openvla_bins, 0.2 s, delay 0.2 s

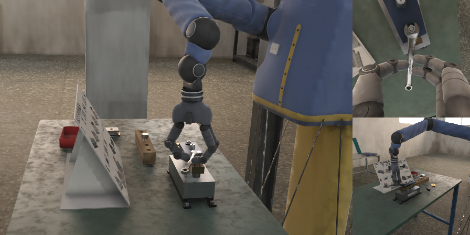R 44 123 1221, 1 96 27, 97 6 -24, 6, tips 0 -16 159, 15 12 161, -15 12 160. Base. Camera 604, 5 -96 -29

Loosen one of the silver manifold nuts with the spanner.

136 129 129 130 101 120 0 128 128 128 128 128 128 128 128 128 128 128 128
